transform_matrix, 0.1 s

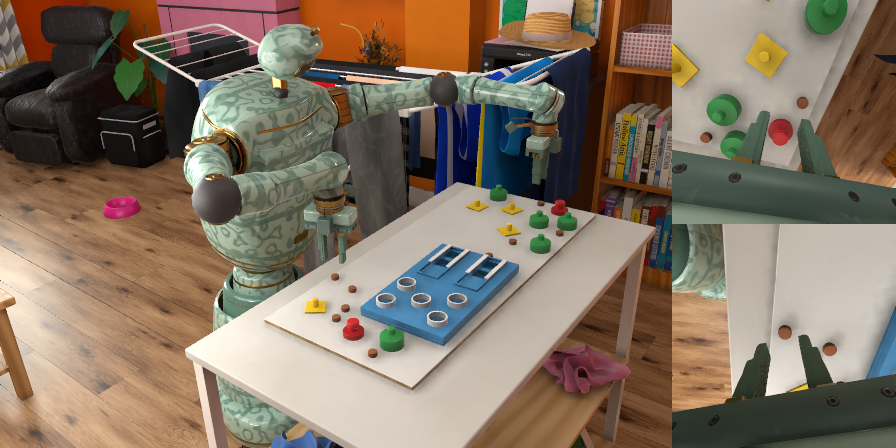R 396 -162 69, 0 0 -100, 96 26 0, 33. L 657 423 106, 0 0 -100, 0 100 0, 33. Base. Camera 1222 -1212 786, -55 71 -43, 81 59 -6
right matrix: -0.265 0.964 -0.002 0.396 0.964 0.265 0.001 -0.162 0.002 -0.002 -1.000 0.069; gripper: 0.033
left matrix: -1.000 -0.001 -0.004 0.657 -0.001 1.000 -0.002 0.423 0.004 -0.002 -1.000 0.106; gripper: 0.033
base: 0.000 0.000 0.000

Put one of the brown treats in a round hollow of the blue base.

right matrix: -0.265 0.964 -0.003 0.397 0.964 0.265 0.002 -0.163 0.002 -0.002 -1.000 0.056
left matrix: -1.000 -0.001 -0.002 0.657 -0.001 1.000 -0.001 0.423 0.002 -0.001 -1.000 0.105
